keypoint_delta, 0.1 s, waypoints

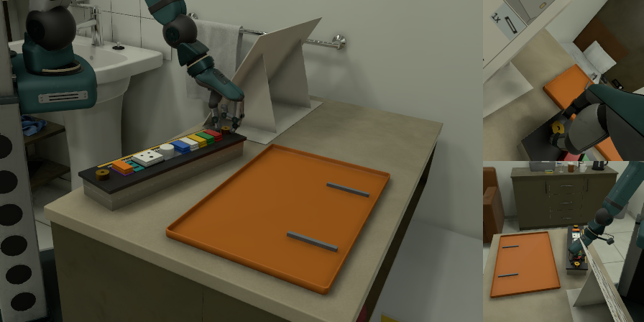R -11 411 1055, 0 100 0, 94 0 -35, 9, tips 13 30 125, 16 63 125, 6 45 69. Base. Camera 475, 3 43 90, 100 -6 0

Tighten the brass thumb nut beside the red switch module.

R500499501494500502506500497t504495499i499505499m500500500
